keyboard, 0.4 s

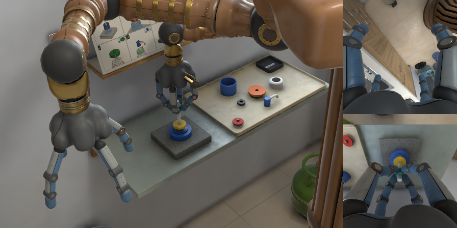R -55 953 1308, 0 100 0, -99 0 17, 19, tips 0 -19 178, 19 0 177, 0 20 178, -19 0 178. L -234 707 747, 0 100 0, 68 0 73, 195, tips 0 110 179, 110 0 179, 0 -110 179, -110 0 179. Camera 1107, -5 60 80, 100 8 0

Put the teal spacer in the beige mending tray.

R> d4 r70 w3 x15
